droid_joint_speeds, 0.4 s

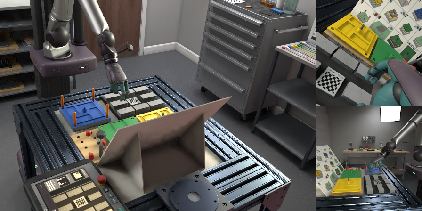R joints -30 17 -16 117 -26 12 41, 515 117 916, 0 0 -100, 100 0 0, 47, tips 15 16 124, 24 78 126, 6 77 125, -10 40 66, -21 39 59. Torso joints 615. Base. Camera 1597 -443 1643, -69 49 -53, 53 84 9

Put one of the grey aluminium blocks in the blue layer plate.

[-0.03, 0.01, -0.02, 0.00, -0.01, -0.01, 0.03, 0.52, 0.000, 0.000, 0.000, 0.000, 0.000, 0.000, 0.000, 0.000, 0.000, 0.000, 0.000, 0.000, 0.000, 0.000, 0.000, 0.000, 0.000, 0.000, 0.000]
